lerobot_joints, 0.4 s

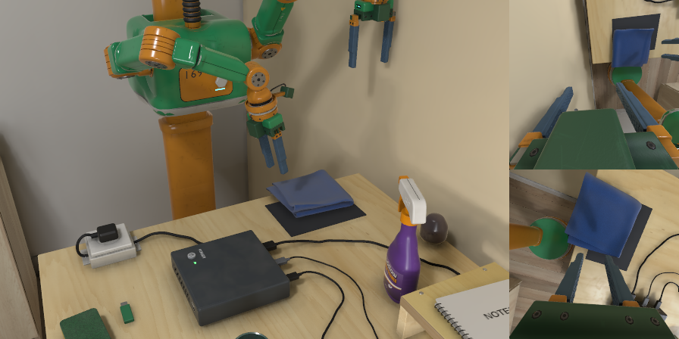R joints 113 -6 -114 89 -66 53 -19, 318 98 851, 3 22 -98, 97 23 8, 39. L joints 140 -8 96 83 41 98 104, 278 362 1056, 0 0 -100, 0 -100 0, 80. Torso joints 717. Camera 1252 -361 1420, -80 35 -49, 41 91 -2
{"right_j1.pos": 112.5, "right_j2.pos": -6.2, "right_j3.pos": -114.1, "right_j4.pos": 89.2, "right_j5.pos": -65.8, "right_j6.pos": 53.2, "right_j7.pos": -18.5, "right_grip.pos": 49, "left_j1.pos": 140.2, "left_j2.pos": -8.4, "left_j3.pos": 96.0, "left_j4.pos": 83.3, "left_j5.pos": 40.9, "left_j6.pos": 97.6, "left_j7.pos": 104.3, "left_grip.pos": 100, "t1.pos": 717.0}

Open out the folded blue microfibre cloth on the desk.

{"right_j1.pos": 111.2, "right_j2.pos": -11.6, "right_j3.pos": -119.6, "right_j4.pos": 88.7, "right_j5.pos": -69.6, "right_j6.pos": 44.6, "right_j7.pos": 1.5, "right_grip.pos": 45, "left_j1.pos": 140.2, "left_j2.pos": -8.4, "left_j3.pos": 96.0, "left_j4.pos": 83.3, "left_j5.pos": 40.9, "left_j6.pos": 97.6, "left_j7.pos": 104.3, "left_grip.pos": 100, "t1.pos": 717.0}
